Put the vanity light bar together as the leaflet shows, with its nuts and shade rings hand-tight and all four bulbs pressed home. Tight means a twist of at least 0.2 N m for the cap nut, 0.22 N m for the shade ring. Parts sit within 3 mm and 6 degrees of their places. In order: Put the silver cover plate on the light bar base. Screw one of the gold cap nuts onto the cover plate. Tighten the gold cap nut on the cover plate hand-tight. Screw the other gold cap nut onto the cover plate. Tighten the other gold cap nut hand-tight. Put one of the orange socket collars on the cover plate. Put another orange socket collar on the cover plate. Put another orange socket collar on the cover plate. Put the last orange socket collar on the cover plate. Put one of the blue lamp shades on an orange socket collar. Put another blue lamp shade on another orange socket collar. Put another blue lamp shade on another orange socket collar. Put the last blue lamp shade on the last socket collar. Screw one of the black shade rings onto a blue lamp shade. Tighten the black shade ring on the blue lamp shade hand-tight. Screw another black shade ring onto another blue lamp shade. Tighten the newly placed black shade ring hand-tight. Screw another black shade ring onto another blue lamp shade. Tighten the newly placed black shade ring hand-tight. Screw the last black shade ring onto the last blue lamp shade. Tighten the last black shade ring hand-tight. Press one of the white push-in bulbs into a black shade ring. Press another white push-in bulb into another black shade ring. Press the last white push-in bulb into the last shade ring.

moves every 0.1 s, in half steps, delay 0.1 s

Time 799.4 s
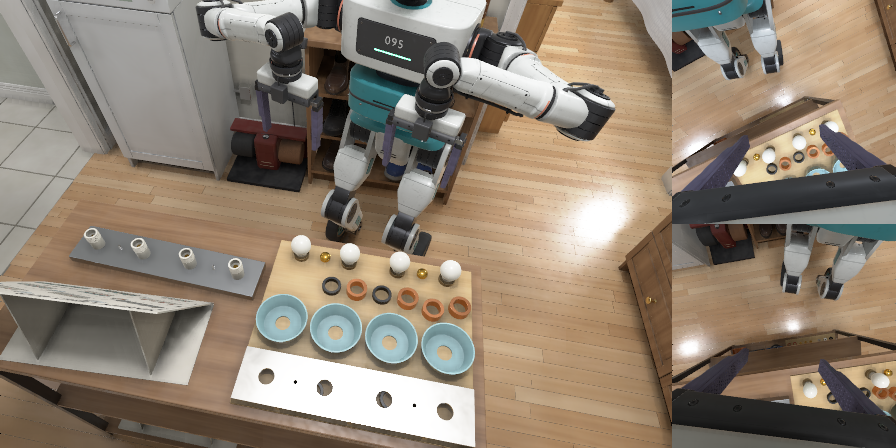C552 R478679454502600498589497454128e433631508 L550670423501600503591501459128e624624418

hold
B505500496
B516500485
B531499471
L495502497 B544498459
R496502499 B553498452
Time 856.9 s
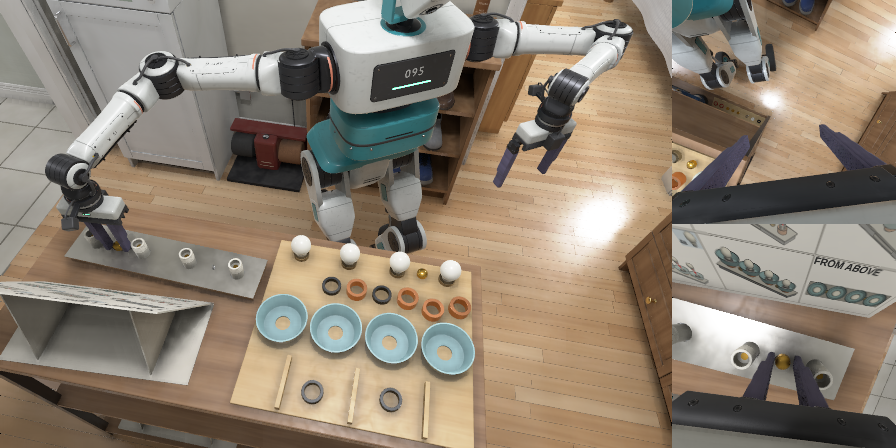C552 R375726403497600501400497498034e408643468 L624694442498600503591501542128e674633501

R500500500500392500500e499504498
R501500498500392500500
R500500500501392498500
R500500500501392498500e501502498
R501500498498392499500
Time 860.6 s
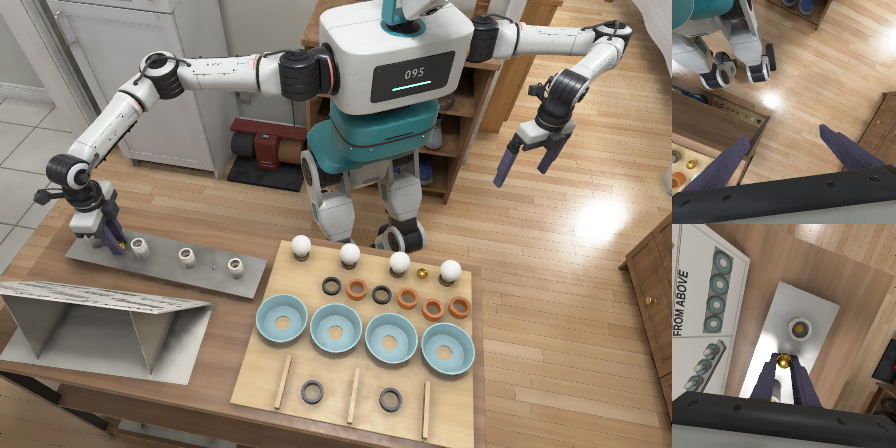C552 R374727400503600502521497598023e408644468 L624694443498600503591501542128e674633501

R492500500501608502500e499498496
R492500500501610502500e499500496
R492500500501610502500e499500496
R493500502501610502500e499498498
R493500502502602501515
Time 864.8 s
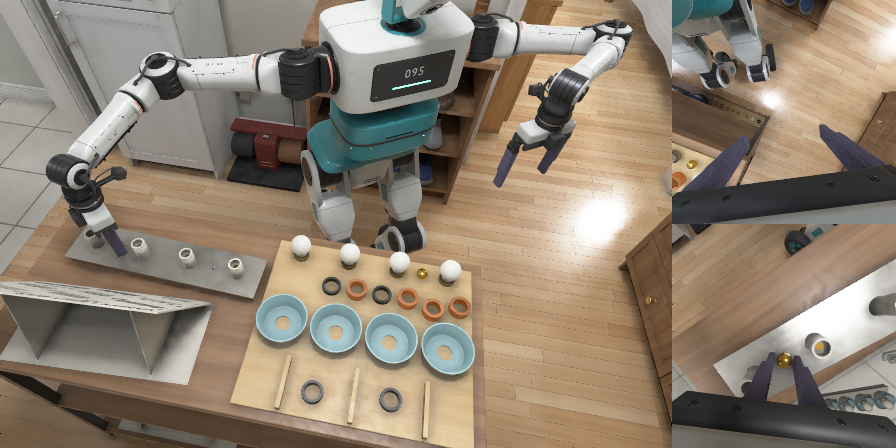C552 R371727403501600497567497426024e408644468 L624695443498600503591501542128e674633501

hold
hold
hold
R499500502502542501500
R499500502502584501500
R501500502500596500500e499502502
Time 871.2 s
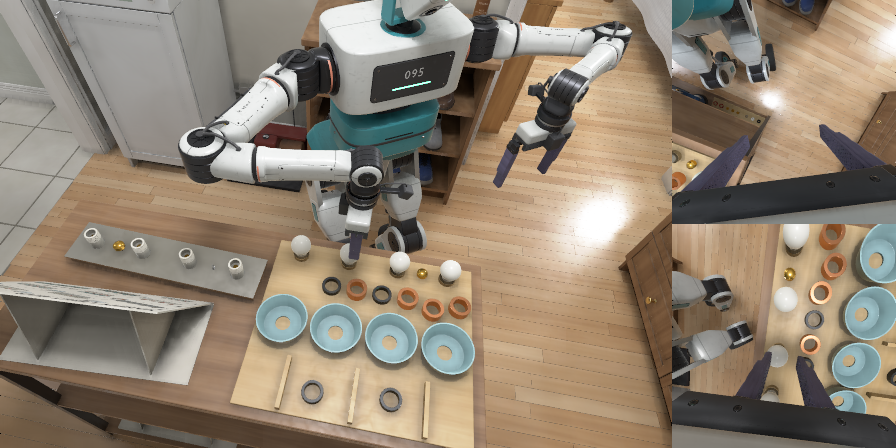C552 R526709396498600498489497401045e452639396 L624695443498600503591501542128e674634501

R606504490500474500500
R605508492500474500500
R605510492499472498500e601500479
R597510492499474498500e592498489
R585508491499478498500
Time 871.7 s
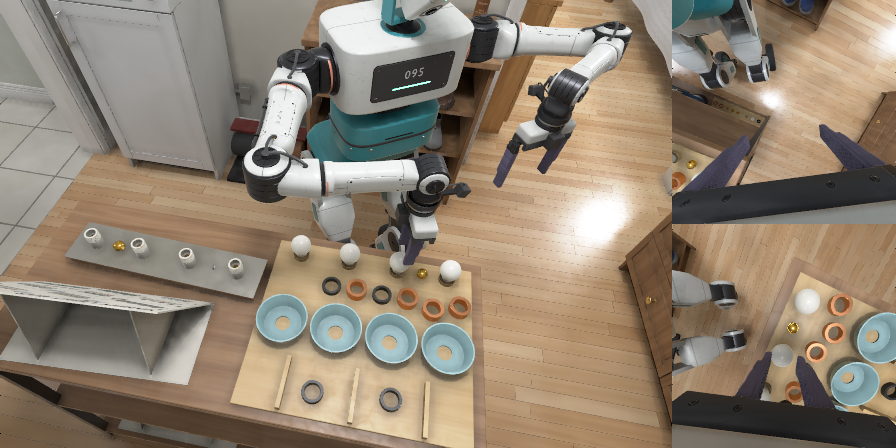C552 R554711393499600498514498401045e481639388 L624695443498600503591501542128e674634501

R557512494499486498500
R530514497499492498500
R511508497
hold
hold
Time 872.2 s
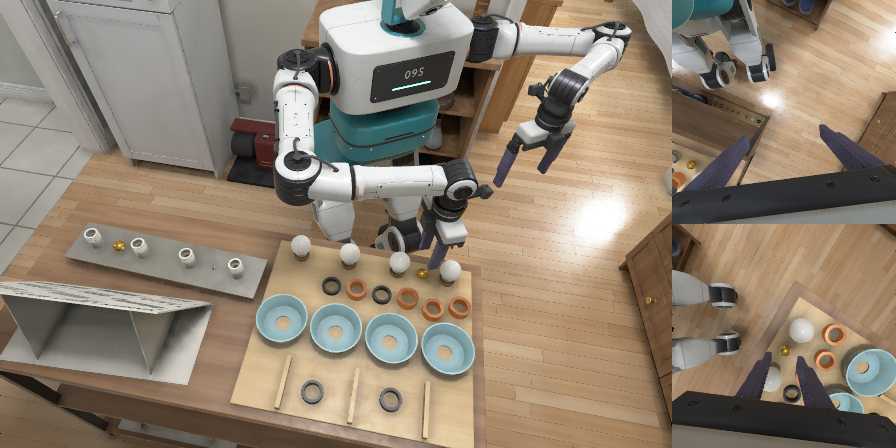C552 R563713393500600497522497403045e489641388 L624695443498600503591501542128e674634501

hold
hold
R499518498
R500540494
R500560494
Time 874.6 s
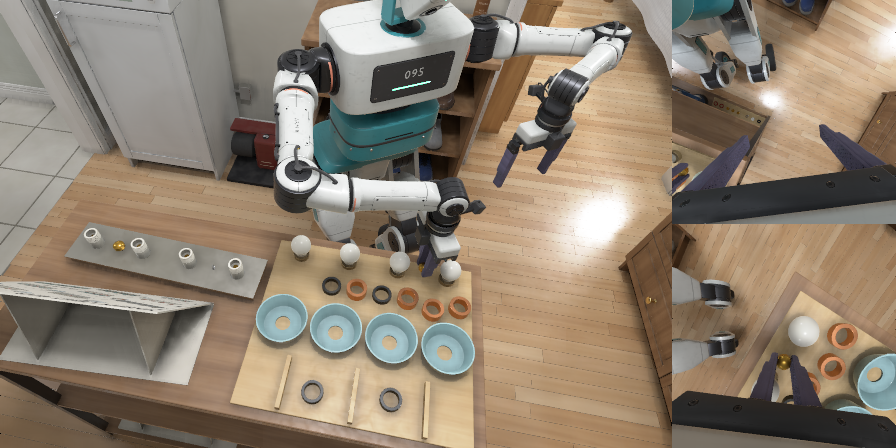C552 R562719391500600497522497403023e487642388 L624695443498600503591501542128e674634501

R471416501502492501500
R459444500500490500500
R444474500499486502500
R423494501501480502500
R405500500502476501500
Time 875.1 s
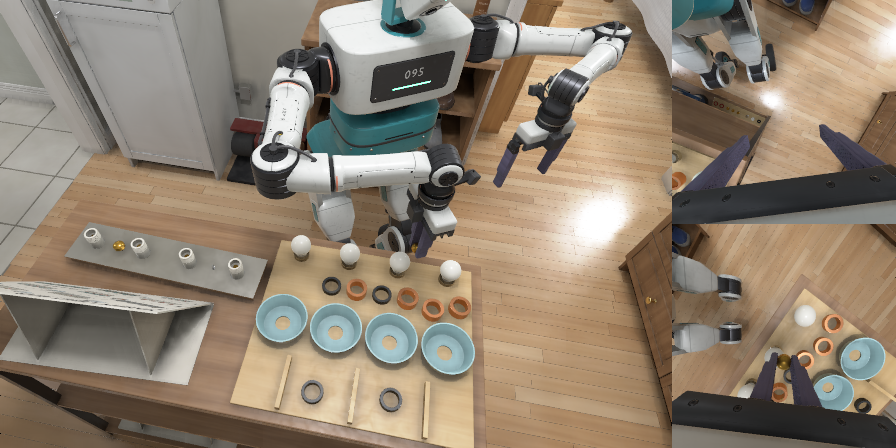C552 R550703391500600497533497406023e474637389 L624695443498600503591501542128e674634501

R397502500502476501500
R397504500499474502500e405496531
R397506498499474502500
R393506497502474501500
R391508499501474502500
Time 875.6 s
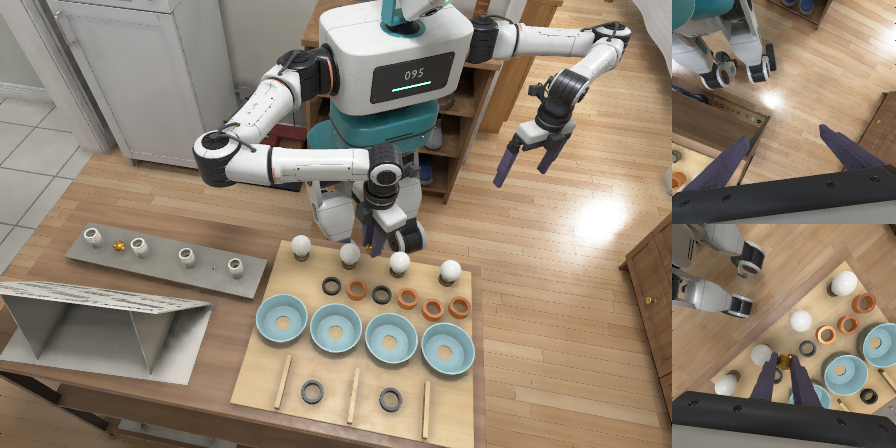C552 R524704391501600497553496415023e451637396 L624695443498600503591501542128e674635501

R393508499499474502500
R395506500499474502500
R396506502501474502500
R398506502501474502500
R399504501499474502500
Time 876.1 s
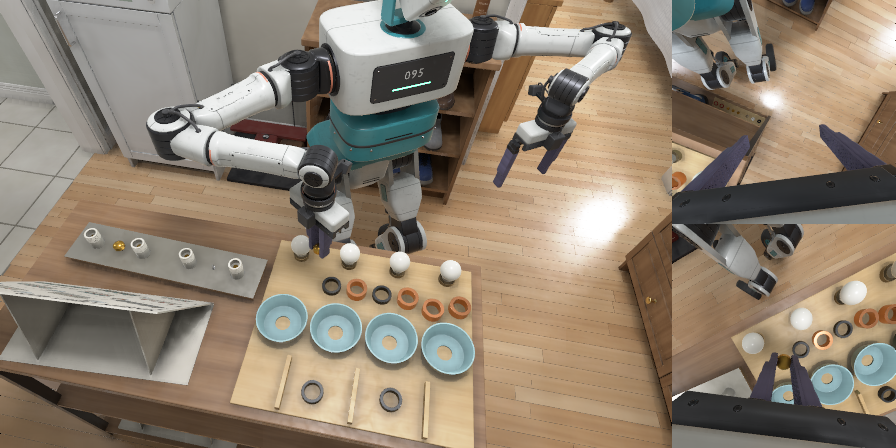C552 R491706391502600498574497433023e422640421 L624695443498600503591501542128e674635501

R399502499500472500500
R397502500502472501500
R395502500501474502500
R395504500499474502500
R397510500499474502500
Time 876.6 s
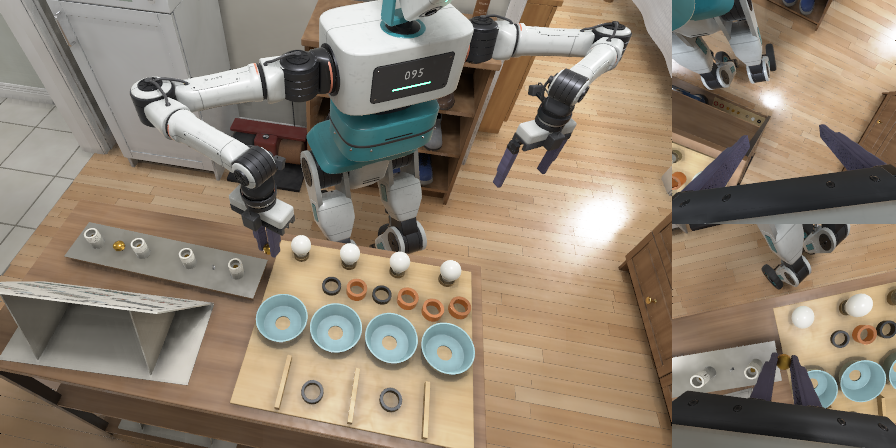C552 R465707390503600498587497452023e412639440 L624695443498600503591501542128e674635501

R401516501499474502500e485504564 Le501500498
R403526500499474502500e490506555
R410536497499476502500e493500542
R432546499499482502500e497498526 Le499492502
R461550498499490502500e497498512
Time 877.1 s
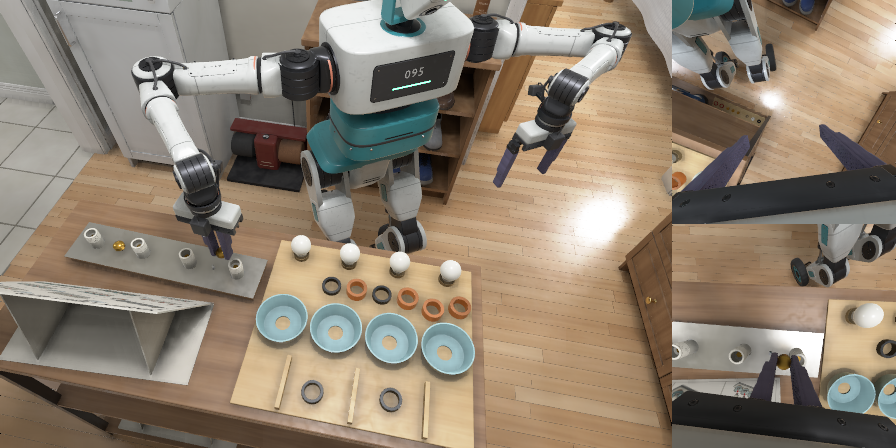C552 R436714389503600499597497476023e408639458 L624695443498600503591501542128e674634501

R484538500
R496522499500498500500
hold
hold
hold
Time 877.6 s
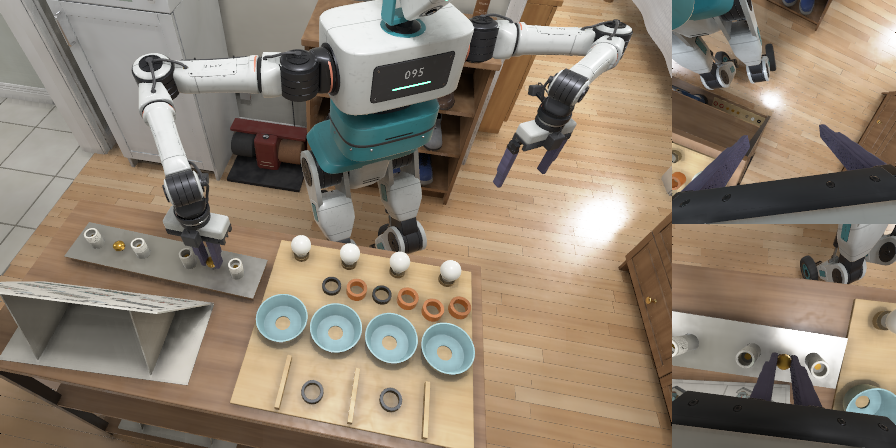C552 R432722389503600499598497479023e408639458 L624695443498600503591501542128e674634501

R500500500
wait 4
R498502501
R498504501
R498506499
R498508499
R500510500
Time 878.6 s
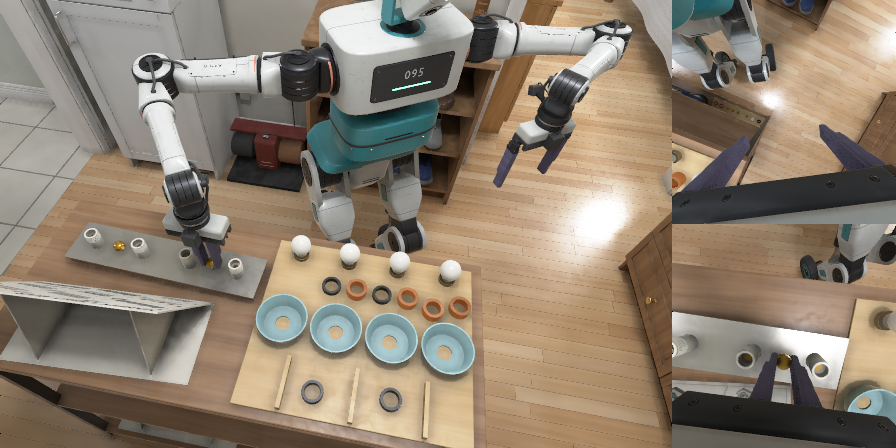C552 R432723389503600499598497479023e408639458 L624695443498600503591501542128e674634501

R500510500
R500510500
R500508500
R500504500
R500502500
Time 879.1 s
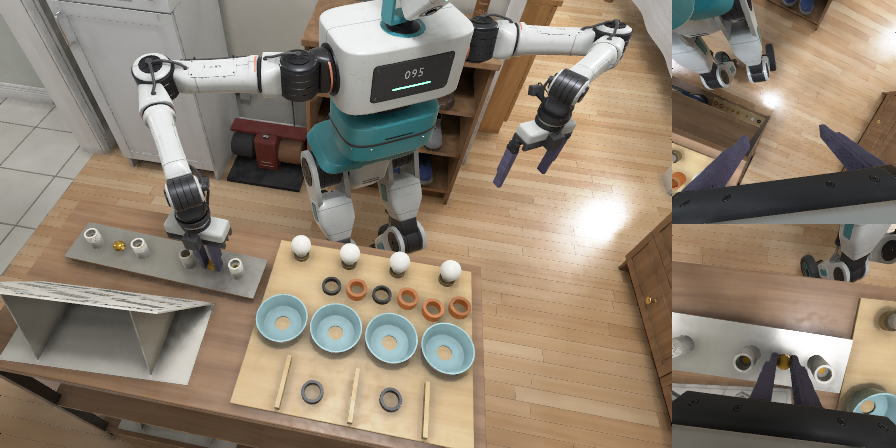C552 R432726389503600499598497479023e408639458 L624695443498600503591501542128e674634501

R500502500
hold
hold
R500502500500544500500
R499502502500590500500e497504503
R499502502500604500500
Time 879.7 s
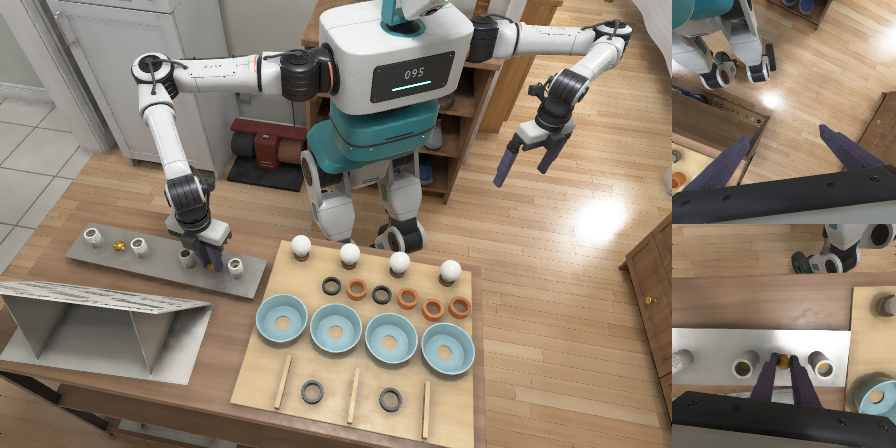C552 R432726390502600498585497448023e408639458 L624695443498600503591501542128e674633501

R499502502500604500500
R498502499499604502500e498502499
R498502499500604500500
R498502501500604500500
R498502501500604500500e498502501
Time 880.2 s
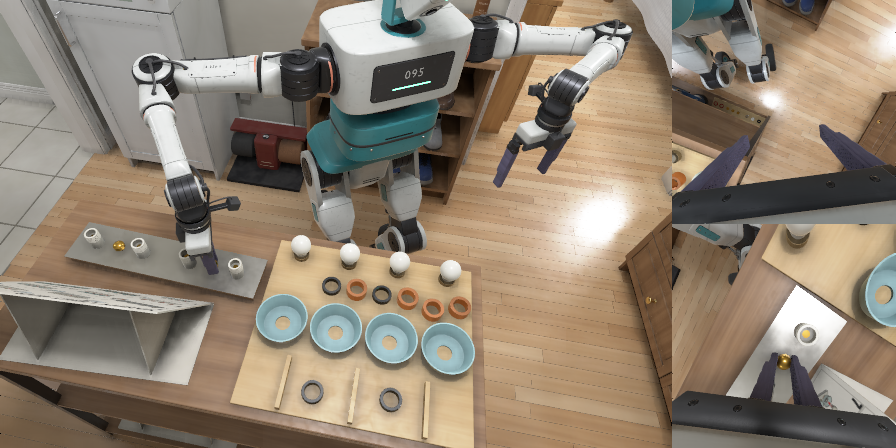C552 R434726391500600497502497400023e408639458 L624695443498600503591501542128e674634501

R498502501500604500500
R498502501502604501500e498504499
R498502501502604501500
R498502501500604500500e498502501
R498502501500604500500
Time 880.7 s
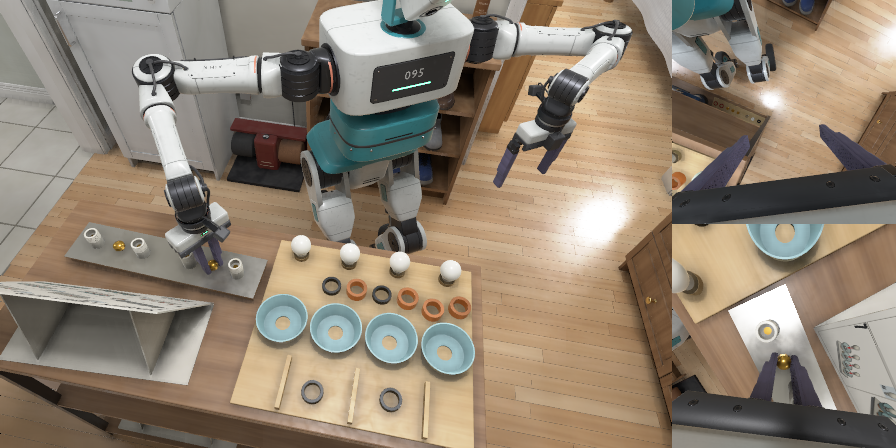C552 R436726391498600499417497444023e408640458 L624695443498600503591501542128e674634501

R499502502502604501500e498502499
R499502502502604501500
R499502502500604500500e499506502 Le500498500
R499502502500604500500
R499502502502604501500
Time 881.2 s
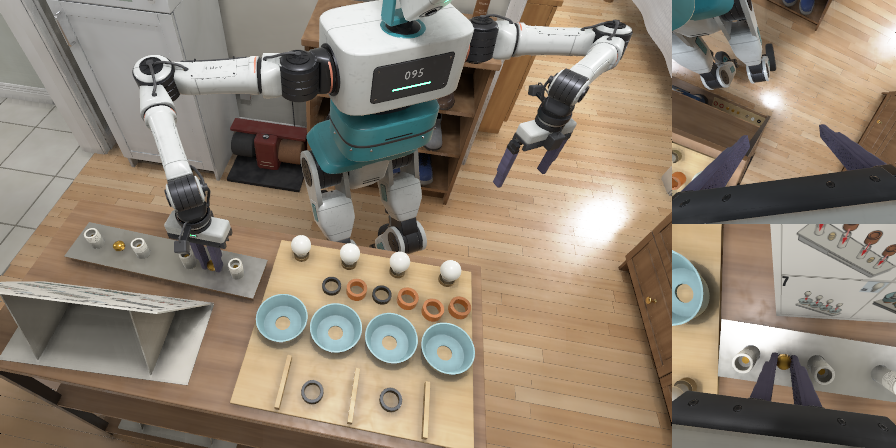C552 R436726389498600501408497540023e408640458 L624694442498600503591501542128e674633501

R499502502500604500500e502502501
R499502502500604500500
R499502502501604498500
R501502502501604498500e500506500 Le501500498
R501502502500604500500
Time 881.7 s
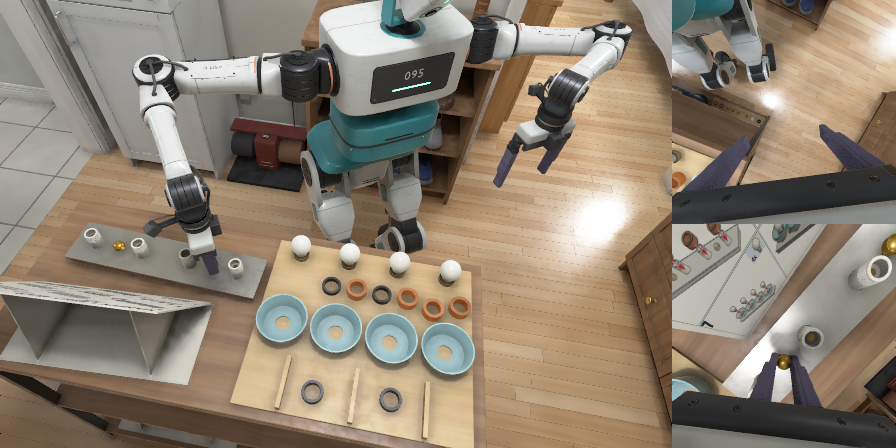C552 R435726387500600503484498599023e408641458 L624694442498600503591501542128e674634501

R501502502500598500515
R499502502501566498511
R500502500501530498500
R500502500502510501500
hold
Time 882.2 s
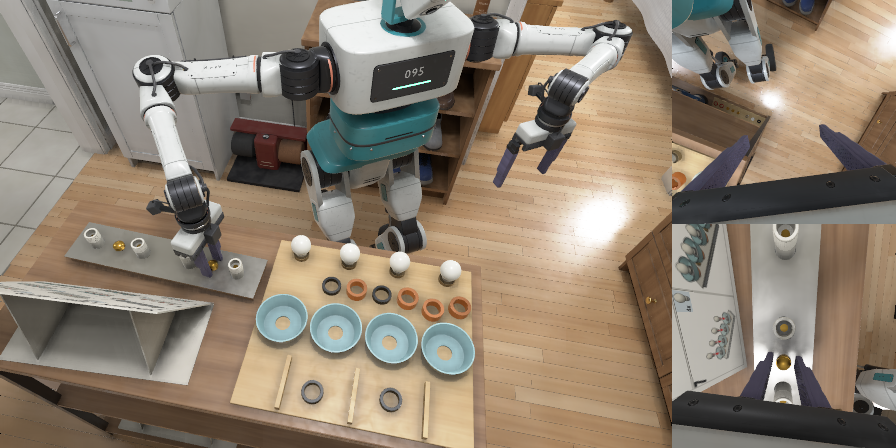C552 R434726387502600503535497594034e408640458 L624695443498600503591501542128e674634501

hold
hold
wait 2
R502500501498456499500e499504504
R502500501498414499500
R500500500500400500500e502502501
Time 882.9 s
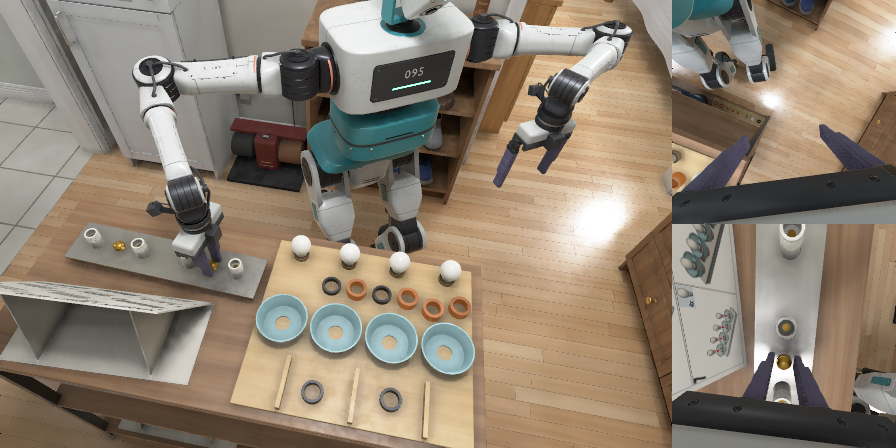C552 R434726387501600503522497598034e408640458 L624695443498600503591501542128e674634501

R498500499500400500500
R498500499500400500500
R499500502500400500500e502500501
R500500500500400500500
R500500500500398500500
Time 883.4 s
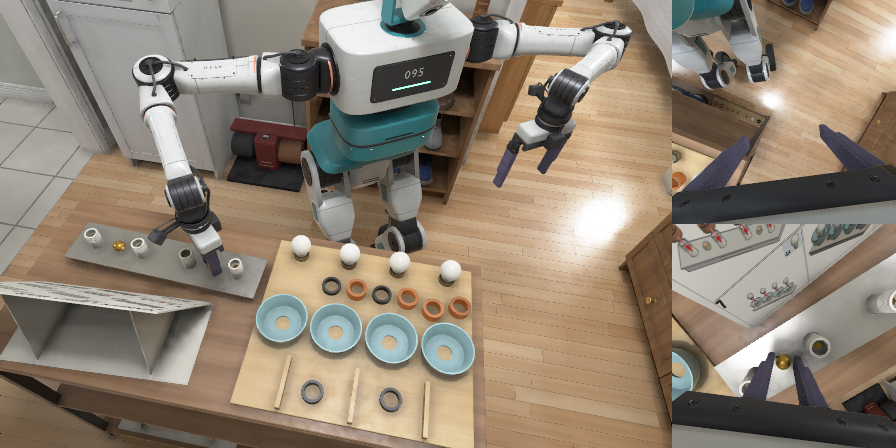C552 R436726389499600503426497567034e408640458 L624695443498600503591501542128e674634501

R500500500500398500500e502500501
R500500500500400500500
R500500500500400500500
R500500500500400500500e500502500 Le500498500
R500500500500400500500
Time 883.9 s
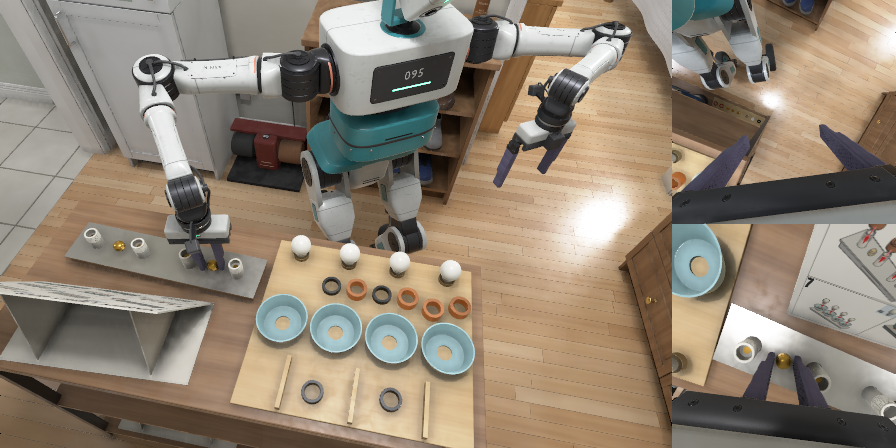C552 R436726391497600500403497476034e408640458 L624695443498600503591501542128e674634501

R500500500500400500500
R500500500500398500500e498498499
R502500499501398498500
R500500500500400500500e498500499
R500500500500400500500
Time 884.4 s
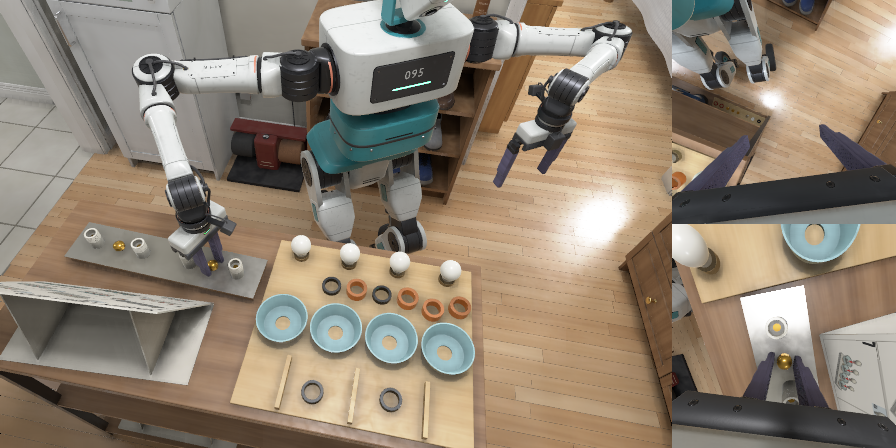C552 R434726392499600498465497406034e408639458 L624694443498600503591501542128e674634501

R500500500500400500500e498500499
R500500500500400500500
R500500500500398500500e498502499
R500500500500398500500
R500500500500400500500
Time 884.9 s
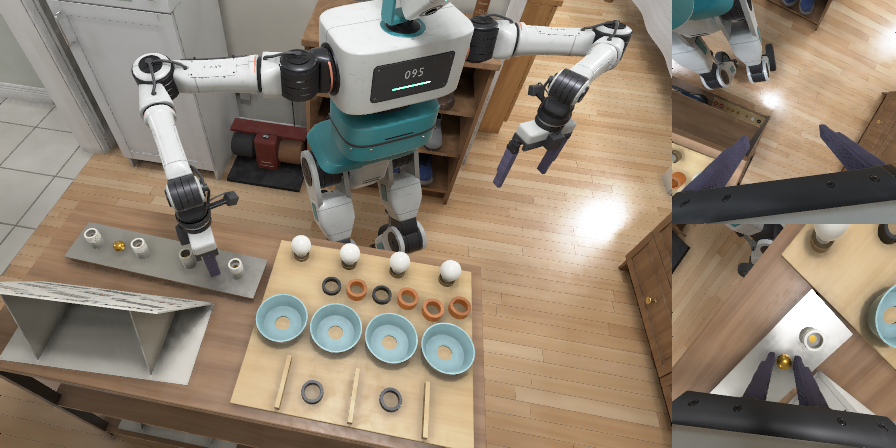C552 R433726391501600497558497418034e408639458 L624695443498600503591501542128e674634501

R500500500502406501466e499498498
R500500500500436500500
R500500500500470500500
hold
R499500502500498500500
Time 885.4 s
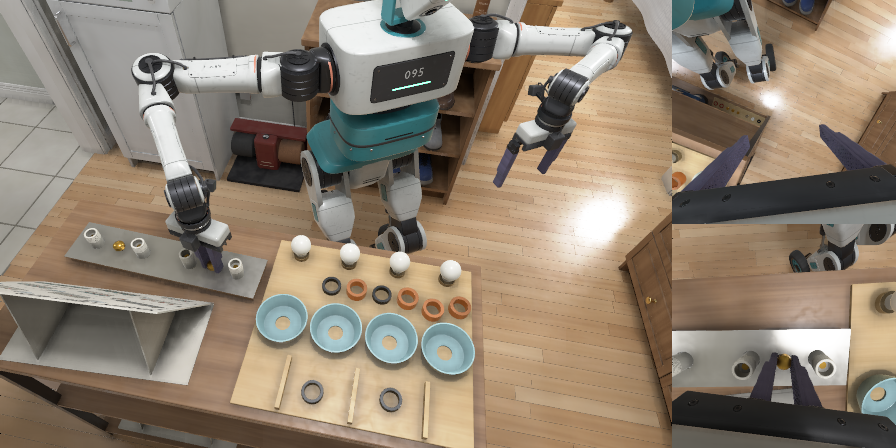C552 R432726390503600498593497465024e408639458 L624695443498600503591501542128e674634501

hold
hold
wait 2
R499500502500548500500
R499500502500594500500e498504499
R499500502500608500500
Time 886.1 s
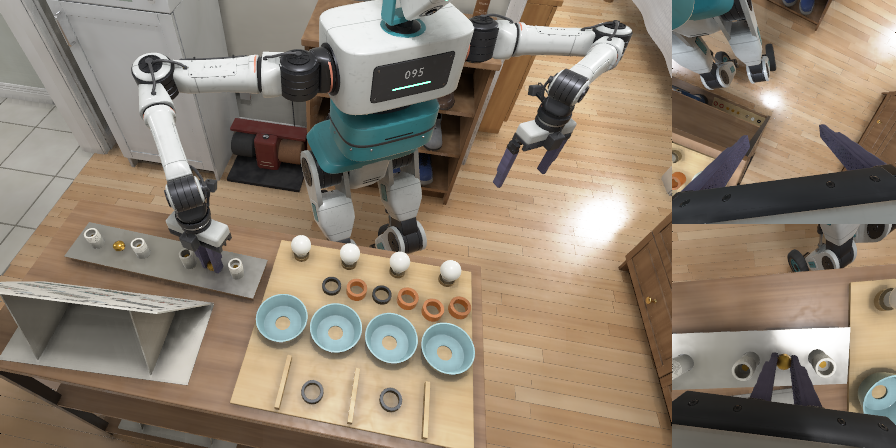C552 R432726390502600498588497452023e408638458 L624695443498600503591501542128e674634501

R499500502500610500500
R499500502502610501500e498502499
R499500502502610501500
R499500502500610500500e498504501
R499500502500608500500
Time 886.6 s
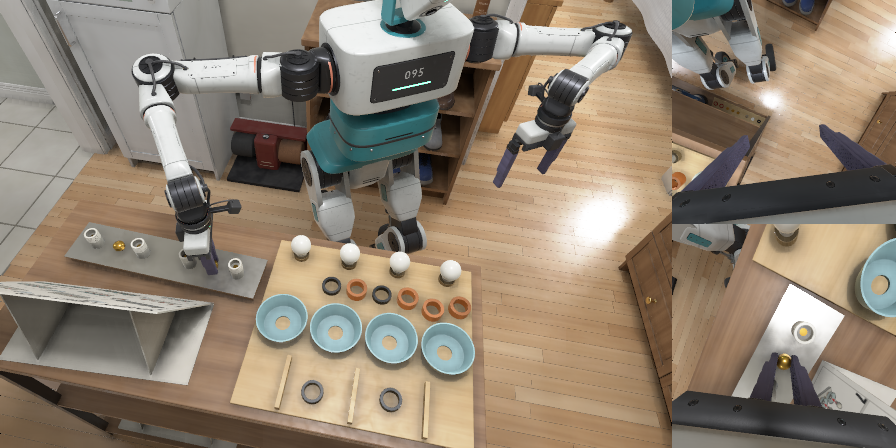C552 R434726391499600497492497400023e408639458 L624695443498600503591501542128e674634501

R499500502502608501500e498502499
R499500502500610500500
R499500502500610500500e498502501
R499500502500608500500
R499500502500608500500e498502501
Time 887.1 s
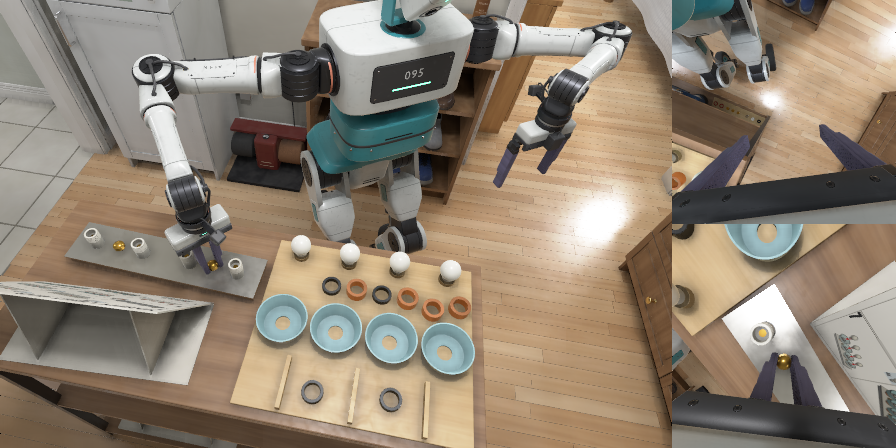C552 R436726391497600499410497457023e408640458 L624695442498600503591501542128e674634501

R499500502500608500500
R499500502500610500500e499506502 Le500498500
R499500502500610500500
R499500502500608500500
R499500502500608500500e501502502
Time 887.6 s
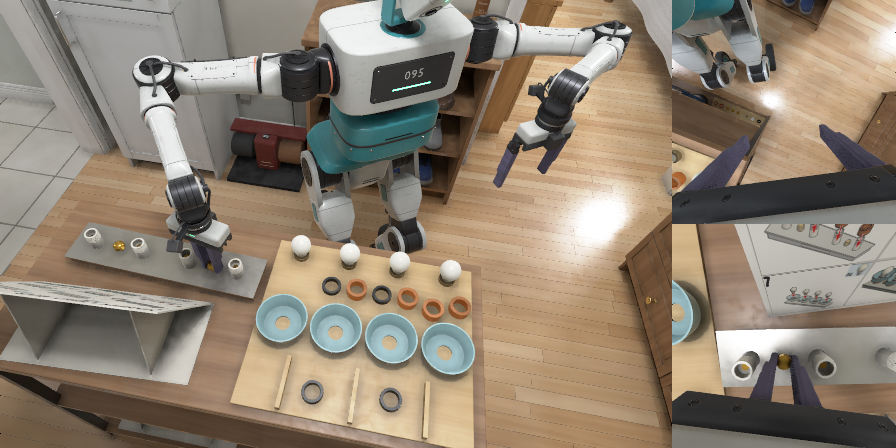C552 R436726389498600502417497556023e408640458 L624695442498600503591501542128e674634501

R499500502500610500500
R499500502500610500500
R499500502500608500500e499504504 Le500498500
R499500502500608500500
R499500502500608500500
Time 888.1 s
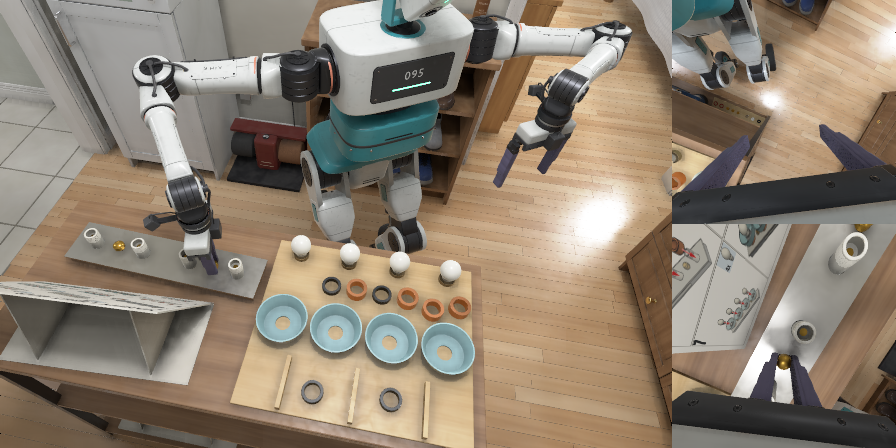C552 R435726387501600503507497600023e408641458 L624695442498600503591501542128e674634501

R499500502500602500514e501504504
R499500502500572500511
R499500502500538500500
R499500502500516500500
hold
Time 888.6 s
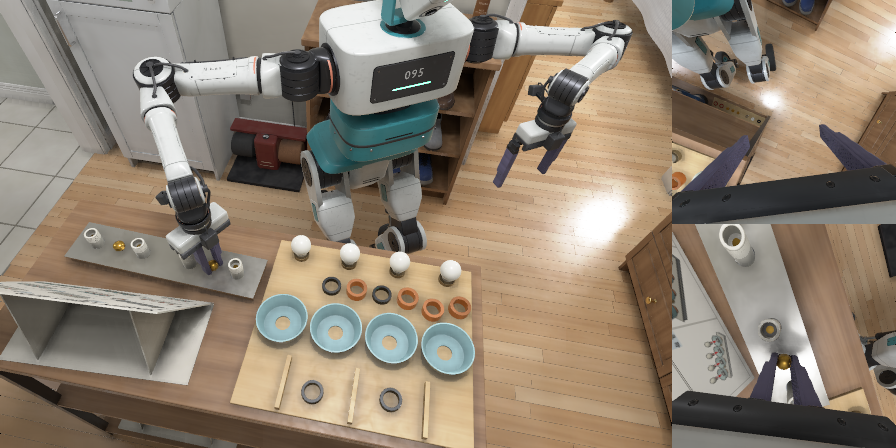C552 R433726388502600502568497573035e408641458 L624695443498600503591501542128e674634501

hold
hold
hold
R501500498500452500500
R501500498500406500500e500498500
R500500500500392500500
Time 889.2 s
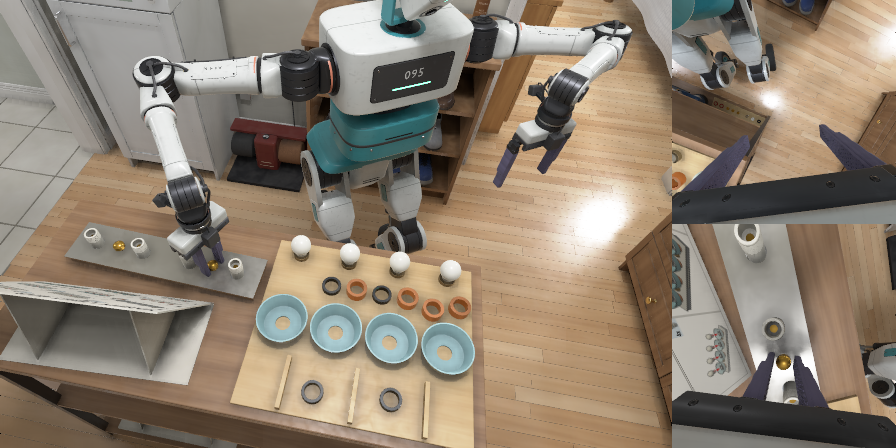C552 R434726387502600503539497592034e408641458 L624695443498600503591501542128e674634501

R500500500500392500500e501504502
R500500500500392500500
R500500500500392500500
R500500500500390500500
R500500500500390500500e499500502
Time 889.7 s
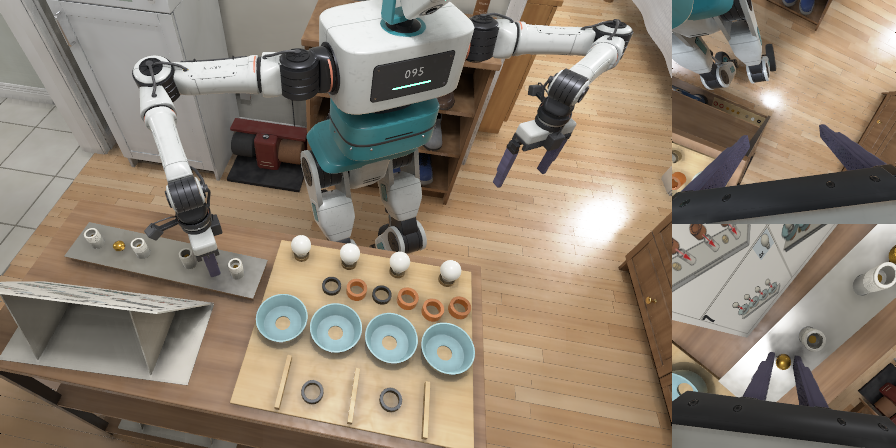C552 R436726388499600503440497580034e408640458 L624695443498600503591501542128e674633501

R500500500500392500500
R501498498500392500500
R500500500501392498500e499500502
R500502500501392498500
R500500500500392500500
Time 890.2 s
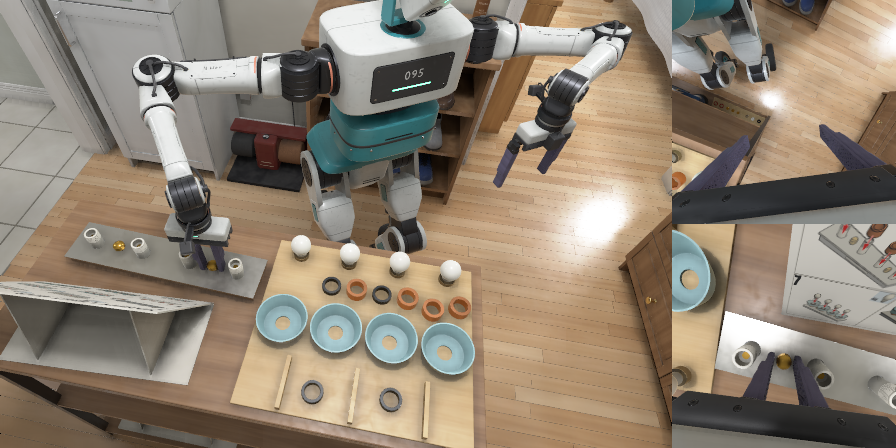C552 R436726390497600501401497488034e408640458 L624695443498600503591501542128e674634501

R502500501500390500500e499500502 Le501500498
R500500500500390500500
R498500499500392500500
R499502502500392500500e499502502
R502500501500392500500
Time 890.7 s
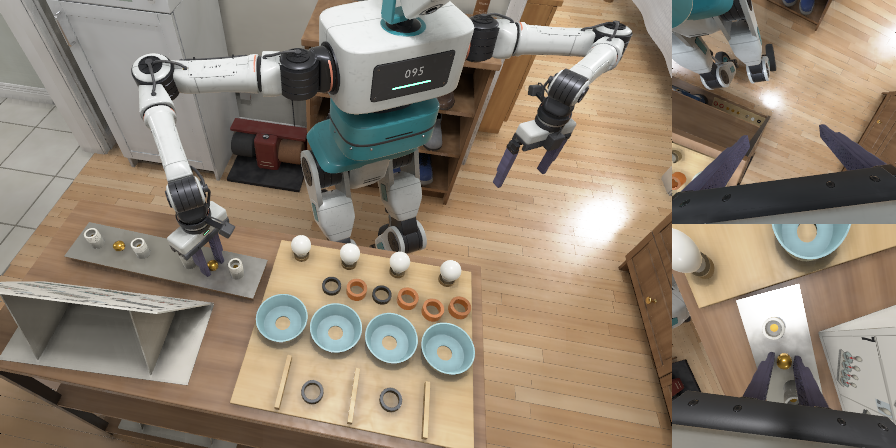C552 R434727392498600498461497408034e408639458 L624695443498600503591501542128e674635501

R500498500500392500500
R500500500500392500500e498498499
R500502500500392500500
R500500500500390500500e499502498
R500500500502390501500
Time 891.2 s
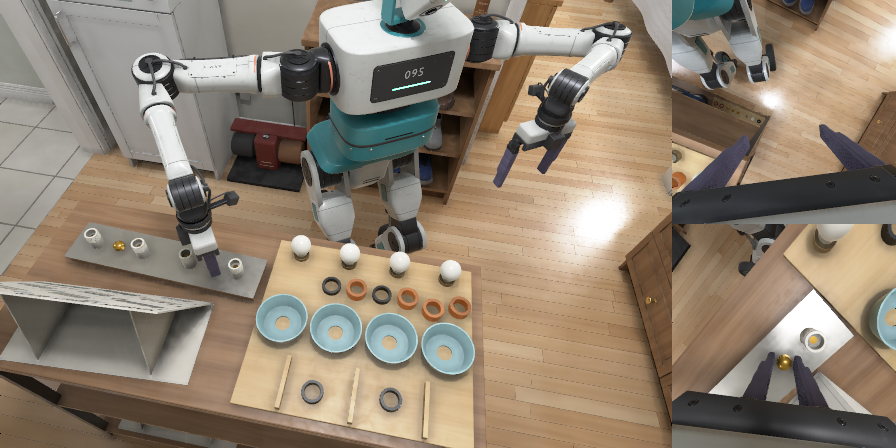C552 R433726391501600497560497420034e408639458 L624695443498600503591501542128e674635501

R498500499502392501500
R500500500500392500500e498502499
R500498500500398500466
R500498500500432500500
R500500500500468500500
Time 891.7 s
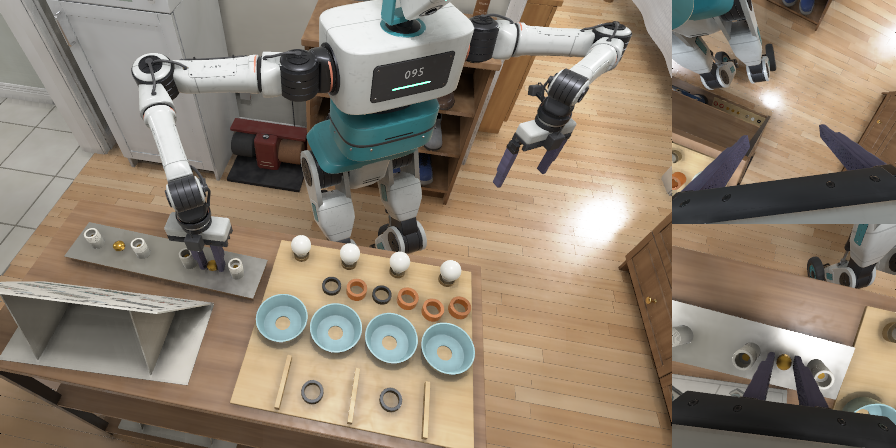C552 R432726389503600499600497495034e408639458 L624695443498600503591501542128e674635501

R500500500500488500500
hold
hold
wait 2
R500500500500548500500
R500500500500594500500e498504501
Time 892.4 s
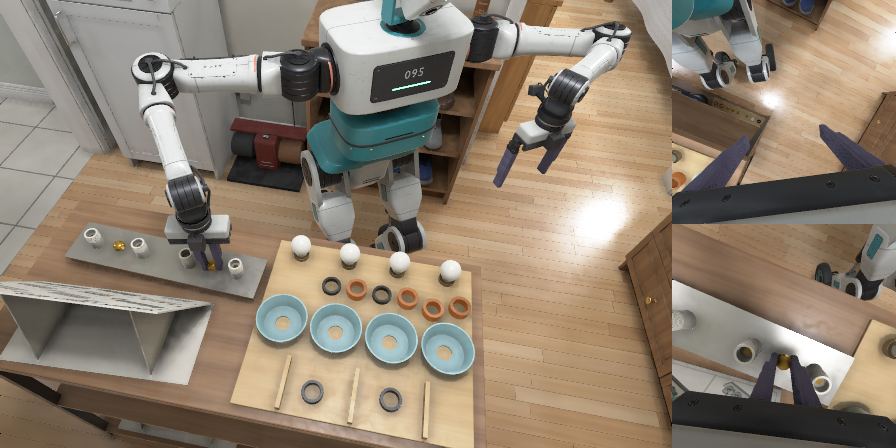C552 R432726389503600499600497499023e408638458 L624695443498600503591501542128e674635501

R500500500500608500500
R498500499500608500500
R498500499500608500500e498504501
R498500501500608500500
R498500501500610500500
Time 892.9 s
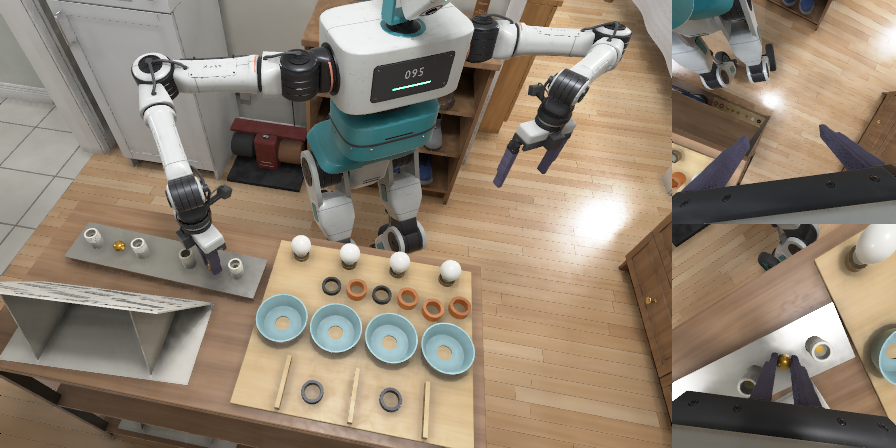C552 R433726391501600497550497414023e408639458 L624695443498600503591501542128e674635501

R498502501500610500500e498502501
R498500501500608500500
R498500501500608500500
R499502502500610500500e499504502
R499502502500610500500 Le499490502
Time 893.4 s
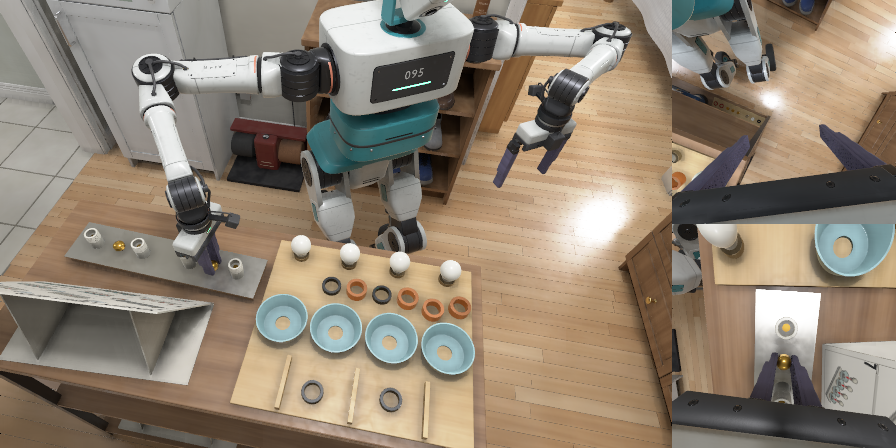C552 R435726391498600498460497408023e408639458 L624695442498600503591501542128e674635501

R499502502500608500500e498504501
R499502504500608500500
R499502504500610500500
R499502504500610500500e499504504 Le500498500
R499502504500608500500
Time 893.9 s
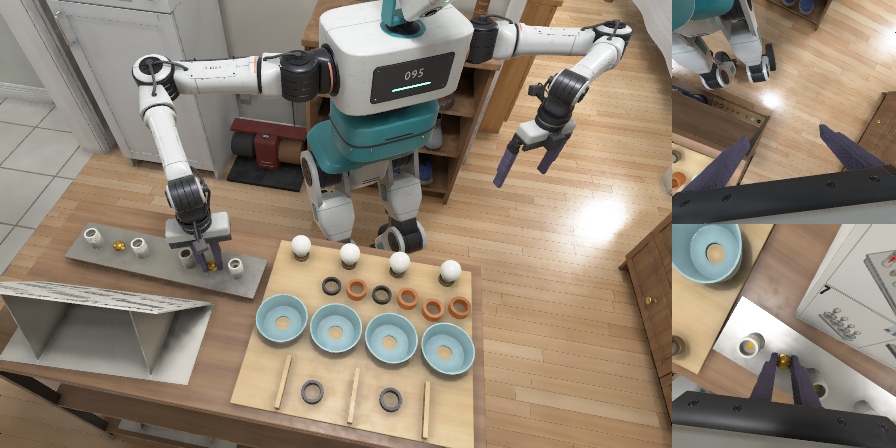C552 R436726390497600501400497500023e408640458 L624695442498600503591501542128e674633501

R501502504500608500500
R501502504500608500500e499504502
R501502504500610500500
R501502502501610498500
R501502502501608498500e500504500 Le501500498
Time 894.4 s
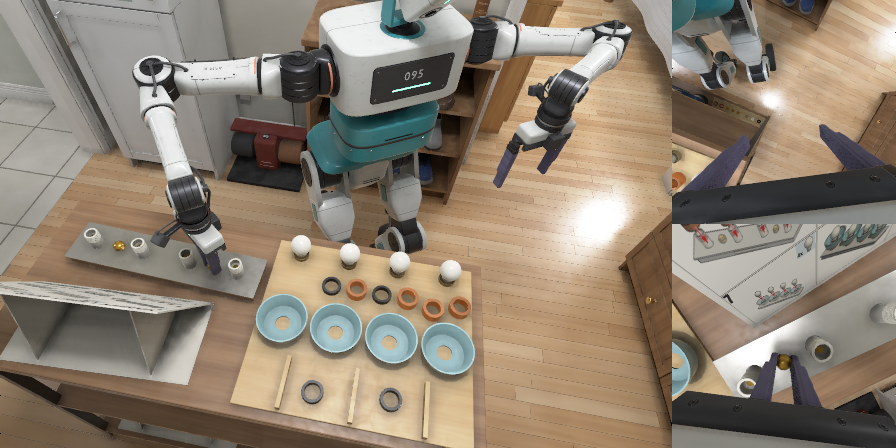C552 R436726388499600502450497586023e408640458 L624695443498600503591501542128e674634501

R501502502500608500500
R501502502500608500500
R501502502500608500500e501508502
R501502502500602500515
R502500501500570500511
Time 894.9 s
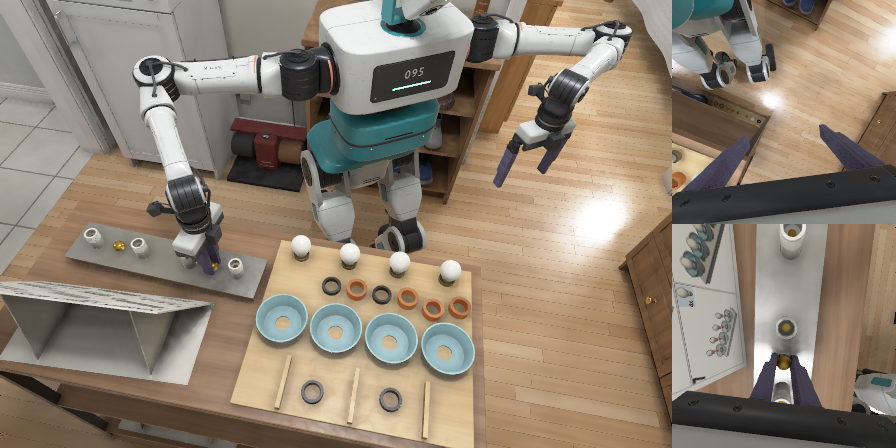C552 R434726387501600502540497592023e408641458 L624695443498600503591501542128e674634501

R502500501500532500500
R502500501500510500500
R502500501500502500500
R500500500
hold
